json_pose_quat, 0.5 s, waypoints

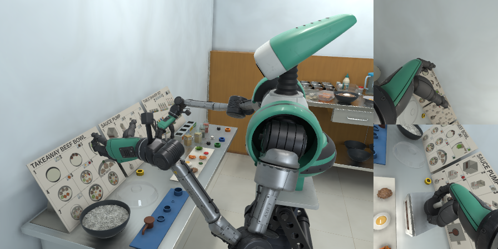R 550 -447 134, -1 1 -100, 68 73 0, 46, tips 15 13 124, 24 75 125, 7 75 125, -10 43 56, -22 42 51. L 478 248 471, 56 -83 10, -81 -51 28, 96, tips 15 12 123, 21 -106 124, 4 -106 125, -13 -107 122, -28 -104 102. Base. Camera 83 987 797, 22 -91 -35, -97 -24 1
{"right": {"position": [0.550, -0.447, 0.134], "rotation": [0.006, -0.367, -0.930, -0.002], "gripper": 0.046, "thumb": [0.015, 0.013, 0.124], "index": [0.024, 0.075, 0.125], "middle": [0.007, 0.075, 0.125], "ring": [-0.010, 0.043, 0.056], "little": [-0.022, 0.042, 0.051]}, "left": {"position": [0.478, 0.248, 0.471], "rotation": [0.438, 0.633, -0.227, 0.597], "gripper": 0.096, "thumb": [0.015, 0.012, 0.123], "index": [0.021, -0.106, 0.124], "middle": [0.004, -0.106, 0.125], "ring": [-0.013, -0.107, 0.122], "little": [-0.028, -0.104, 0.102]}, "base": [0.000, 0.000, 0.000]}

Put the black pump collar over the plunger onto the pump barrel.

{"right": {"position": [0.550, -0.449, 0.132], "rotation": [0.006, -0.616, -0.788, -0.003], "gripper": 0.032, "thumb": [0.016, 0.032, 0.121], "index": [0.023, 0.064, 0.124], "middle": [0.007, 0.066, 0.123]}}
